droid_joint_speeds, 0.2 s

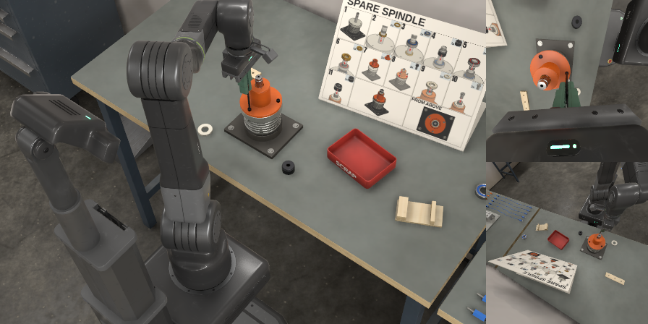R joints -30 12 94 0 74 -68, 418 133 201, 0 -1 -100, -99 -14 0, 4. Torso joints 421. Base. Camera -405 -671 1349, 43 45 -78, 64 -77 -9

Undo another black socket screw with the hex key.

[0.03, 0.04, -0.04, 0.02, 0.02, 2.17, 1.00, 0.000, 0.000, 0.000, 0.00]
